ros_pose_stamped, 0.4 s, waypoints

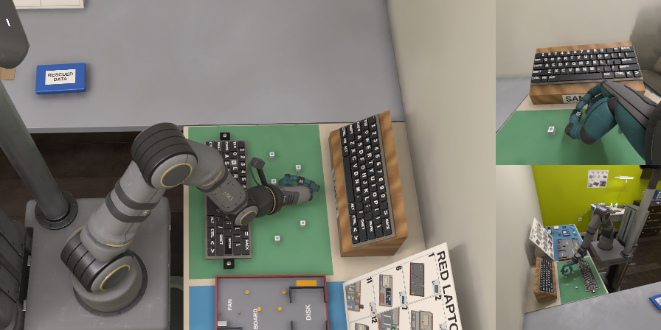R 473 234 55, 25 71 -66, 95 -33 0, 6, tips 15 25 90, 15 50 92, 6 37 57. Base. Camera 274 -389 1443, 5 43 -90, 100 -4 4
pose: {position: {x: 0.4729, y: 0.2336, z: 0.0547}, orientation: {x: -0.741, y: -0.528, z: -0.337, w: 0.241}}
gripper: {position: 0.0057}
thumb: {thumb_x: 0.0153, thumb_y: 0.0255, thumb_z: 0.0901}
index: {index_x: 0.0152, index_y: 0.0504, index_z: 0.0917}
middle: {middle_x: 0.0056, middle_y: 0.0372, middle_z: 0.0568}
base: {forward: 0.0000, left: 0.0000, turn_left: 0.000}

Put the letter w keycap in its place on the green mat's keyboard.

pose: {position: {x: 0.4409, y: 0.2597, z: 0.0543}, orientation: {x: -0.587, y: -0.704, z: -0.254, w: 0.311}}
gripper: {position: 0.0035}
thumb: {thumb_x: 0.0152, thumb_y: 0.0264, thumb_z: 0.0893}
index: {index_x: 0.0155, index_y: 0.0484, index_z: 0.0908}
middle: {middle_x: 0.0056, middle_y: 0.0372, middle_z: 0.0570}
base: {forward: 0.0001, left: 0.0000, turn_left: 0.000}
